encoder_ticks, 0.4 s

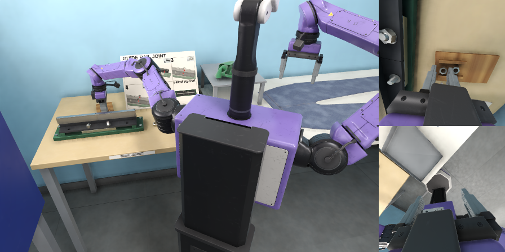R joints 158 38 69 106 101 126 -162, 336 -125 1169, 0 0 -100, 0 -100 0, 94. L joints 109 39 -70 56 84 -87 65, 303 775 836, -1 0 -100, 79 62 0, 28. Torso joints 652. Base. Camera -576 -134 1527, 75 35 -56, 42 -91 -1
3847,2484,2829,3250,3198,3480,206,94,3290,2494,1248,2688,3003,1055,2793,28,652,0,0,2048

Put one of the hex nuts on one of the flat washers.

3847,2484,2829,3250,3198,3480,206,94,3275,2505,1262,2674,3001,1063,2783,28,652,0,0,2048
